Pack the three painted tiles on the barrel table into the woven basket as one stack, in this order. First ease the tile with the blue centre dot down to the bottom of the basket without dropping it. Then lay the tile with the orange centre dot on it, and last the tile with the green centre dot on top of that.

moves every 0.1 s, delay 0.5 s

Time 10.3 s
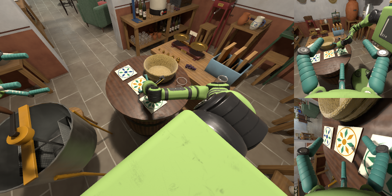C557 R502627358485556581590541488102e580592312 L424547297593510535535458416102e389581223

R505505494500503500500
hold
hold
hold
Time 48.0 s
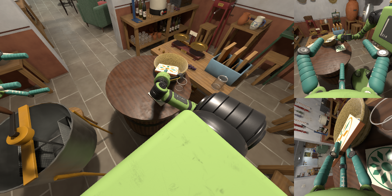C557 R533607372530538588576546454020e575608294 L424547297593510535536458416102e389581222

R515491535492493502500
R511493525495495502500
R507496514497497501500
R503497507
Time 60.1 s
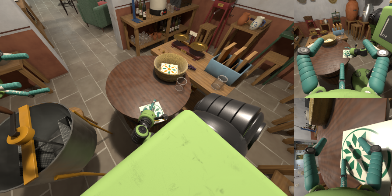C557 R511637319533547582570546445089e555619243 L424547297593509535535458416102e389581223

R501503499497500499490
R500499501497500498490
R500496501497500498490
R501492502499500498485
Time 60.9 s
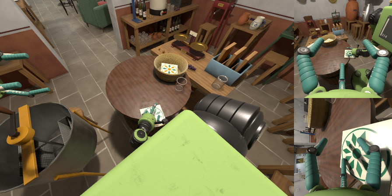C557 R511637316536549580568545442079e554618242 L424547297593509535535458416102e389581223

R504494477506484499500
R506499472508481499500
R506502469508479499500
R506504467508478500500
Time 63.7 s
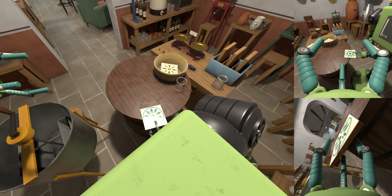C557 R513647297475500597584550522065e584608253 L424547297593510535535458416102e389581223

R500500500500500500468
hold
hold
hold
hold
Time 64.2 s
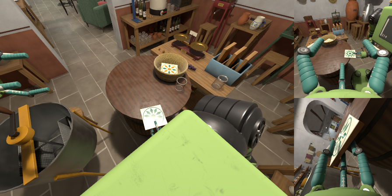C557 R513647297475500597584550522025e584608253 L424547297593510535535458416102e389581223

hold
hold
R500499500
R500496500
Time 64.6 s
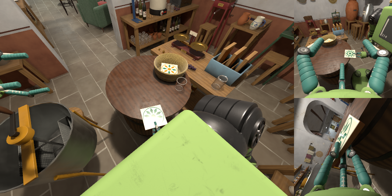C557 R513647297475500597584550522020e584608253 L424547297593510535535458416102e389581223

R500491502
R500485505
R500478512501501500500
R500473521502502500500
R501469532502503501500
R501468542502504501500
R502468549501504501500
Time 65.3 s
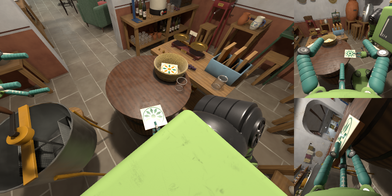C557 R513646298475501597584550521020e585607253 L424547297593510535535458416102e389581222

R502468553501505500500e505497526
R504469554501506500500e503498527
R506470554500507500500e501499527
R508471554499508500500
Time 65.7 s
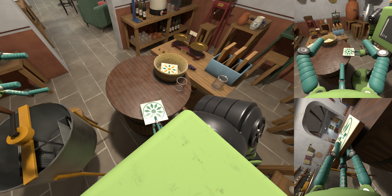C557 R513636308478501598584550519020e589605258 L424547297593510535535458416102e389581223

R510472554498508500500
R513473555497509500500
R515475555496509499500
R517477555494510500500
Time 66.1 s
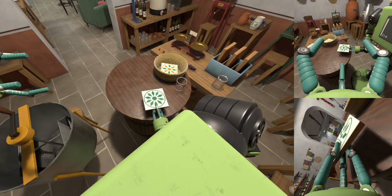C557 R514627324484502599586550513020e590604266 L424547297593510535535458416102e389581222

R519478554493510500500
R521480554492510500500e497492534
R523481554491509500500
R525483555489508501500
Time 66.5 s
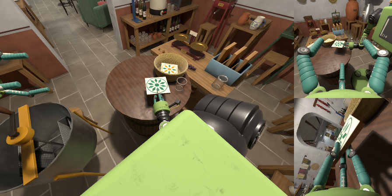C557 R519616345495508600587550501020e590603275 L424547297593510535536458416102e389581222

R527484555488508501500
R527485554487506501500
R528487554486505501500
R528488553484503502500
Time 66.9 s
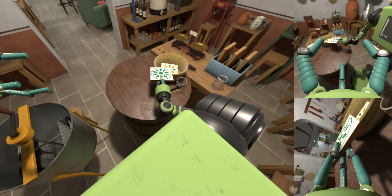C557 R525610362505517598586550487020e589601287 L424547297593510535536458416102e389581222

R529489551483503502500
R526490546485502503500
R523491539487501502500
R517493528491501502500
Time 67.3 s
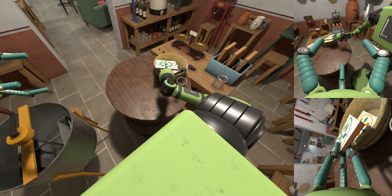C557 R535605383512535593584547471020e590593298 L424547297593510535536458416102e389581222

R512494518494501501500
R507497509
hold
hold
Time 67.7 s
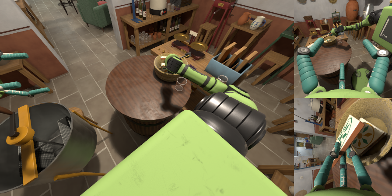C557 R544602399513554583581542460020e590584308 L424547297593510535536458416102e389581222

hold
R500502499
R500508498
R500518497
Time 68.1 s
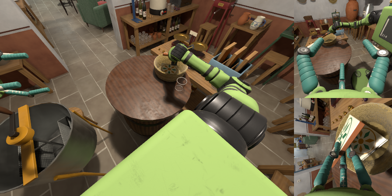C557 R547602404513559580581541457020e590581311 L424547297593510535536458416102e389581222

R500526497e497514492
R500533497e496517491
R500535498e495517491
R500531500e495515493
R500525501e495512495
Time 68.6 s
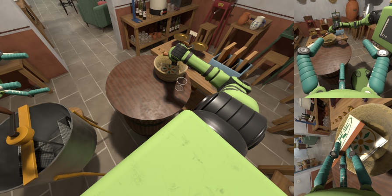C557 R547604404513559580581541457020e590582310 L424547297593510535535458416102e389581222

R500518501e496508497
R500511501e497505498
R500507501e498503499
Re498502499
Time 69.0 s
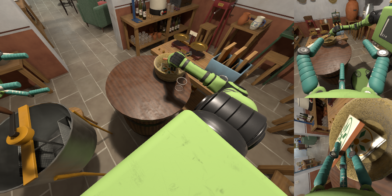C557 R547615403513559580581541457020e588587307 L424547297593510535535458416102e389581222

R501502500500500499500
hold
hold
hold
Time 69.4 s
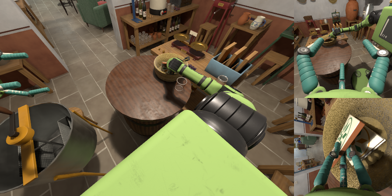C557 R547622404512558580581541458020e587590307 L424547297593510535535458416102e389581222

R500501500498500500540
R500501500498500500540
R500500501499500500540
R500500500500500500540
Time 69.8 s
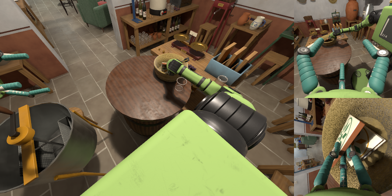C557 R547622405513558581581541458020e587590307 L424547297593510535535458416102e389581223

R500499500500500500527
hold
R500499500
hold
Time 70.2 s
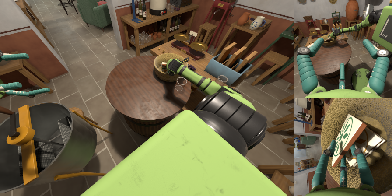C557 R547623405513559580581540457063e587590307 L424547297593510535535458416102e389581222

hold
hold
R500501500497500501500
R500505500490500501500
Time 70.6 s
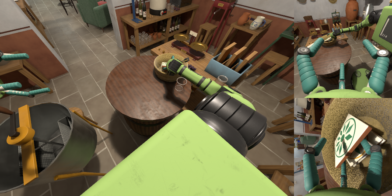C557 R547623405513559580581540457090e587590307 L424547297593510535535458416102e389581222

R500509499484500502500
R500514498480500503500
R500517497478500503500
R500518497478500503500
R500517497479500503500
R500518497480500503500
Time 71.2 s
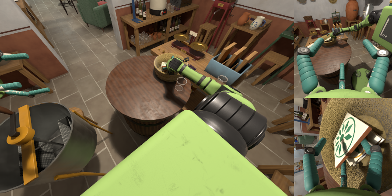C557 R547625405512568572580536453090e586588309 L424547297593510535535458416102e389581223

R500516498481500503500
R500513499482500503500
R500510499484500502500
R500509499487499502500
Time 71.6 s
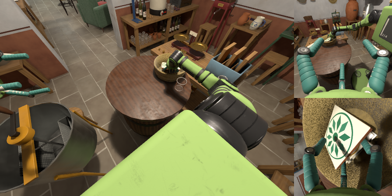C557 R547631403508585552579526444090e582586315 L424547297593510535536458416102e389581223

R500510498490499501500
R500510497492499501500
R499509496494499501500
hold
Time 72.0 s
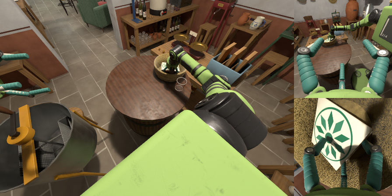C557 R547635402505594533578517439090e576586321 L424547297593509535536458416102e389581223

R499508495497500500500
R500507495
hold
hold
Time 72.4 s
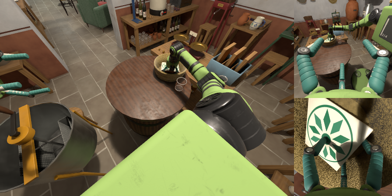C557 R547636402504597525578513439092e573585323 L424547297593509535535459416102e389581223

R501505498
hold
hold
R501503498
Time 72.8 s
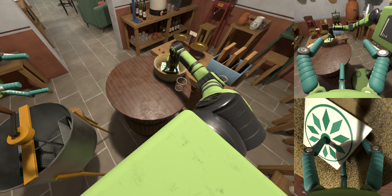C557 R546636400504597525578513438090e573585323 L424547297593510535535458416102e389581223

R501503497
R500502496
R500500496
R500498496
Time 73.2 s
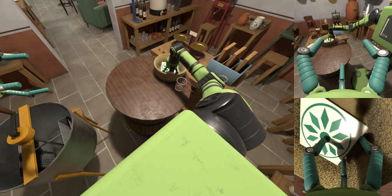C557 R546637400503597524578513438090e573585323 L424547297593509535535458416102e389581223

R500497497
R500496498
R499493499
R500486499501500500500
